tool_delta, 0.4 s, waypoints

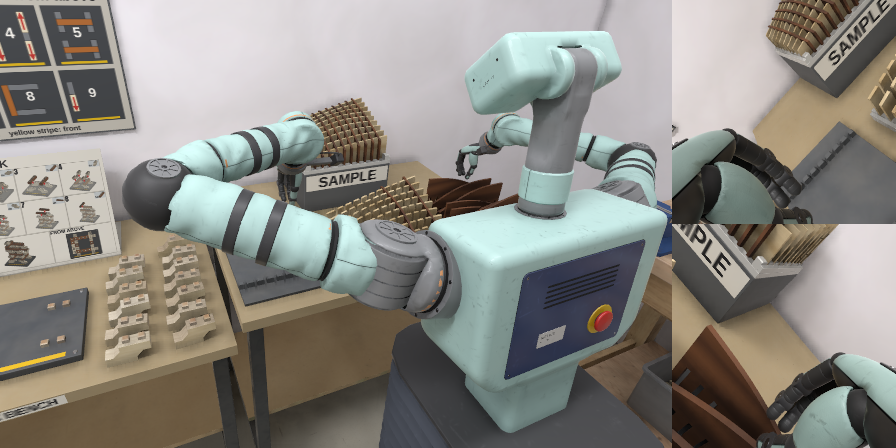R 407 517 1161, -2 100 3, -46 -4 89, 12, tips 13 27 104, 18 51 105, 3 52 106. L -82 437 814, 0 100 1, 40 1 -92, 12, tips 13 -27 105, 18 -51 105, 3 -52 105. Base. Camera 658, 2 52 85, 100 -4 0

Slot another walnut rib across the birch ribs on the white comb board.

R480502515500499514501t500500500i500499500m500499500 L500500500500500500501t500500500m500500500 B500500500
